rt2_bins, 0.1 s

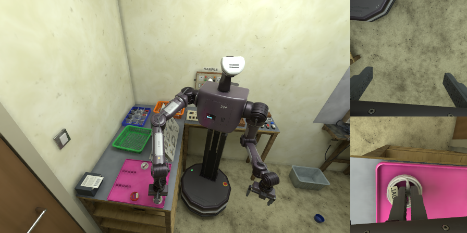R 599 -180 829, 7 -12 -99, 49 -86 14, 6. L 323 370 840, 0 0 -100, 0 100 0, 110. Base. Camera 991 143 1818, -72 -37 -59, -46 89 0

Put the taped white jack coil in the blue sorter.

0 128 128 133 128 128 128 254 128 128 128 128 128 128 0 128 128 128
